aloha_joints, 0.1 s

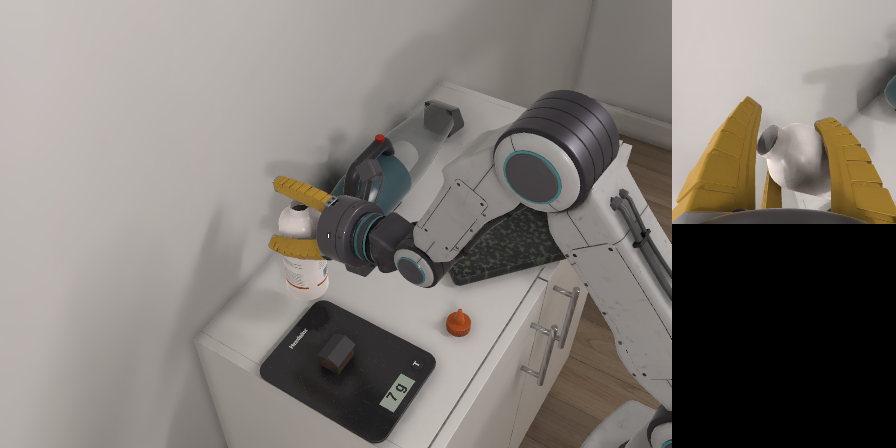R joints 5 35 123 -52 -150, 648 -49 1009, 96 -8 -28, -21 -85 -48, 72. Torso joints 455. Camera 133 517 1768, 42 -55 -72, -82 -56 -5
[0.085, 0.615, 2.139, -0.904, -2.619, 0.72, 0.455]

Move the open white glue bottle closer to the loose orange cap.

[0.151, 0.608, 2.201, -0.958, -2.621, 0.54, 0.455]
